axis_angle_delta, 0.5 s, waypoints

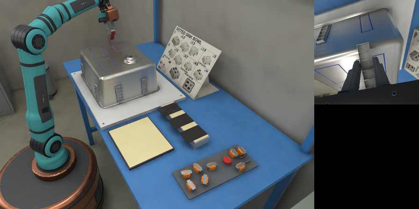R 665 106 226, -13 -43 -89, 96 -28 0, 25. Base. Camera -126 -1105 794, 55 56 -63, 71 -70 0

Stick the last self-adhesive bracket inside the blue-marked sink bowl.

position: 2.5 5.5 -11.0; rotation: -0.95 0.26 0.16 22.1; gripper: 0.0
base: 0.0 0.0 0.0
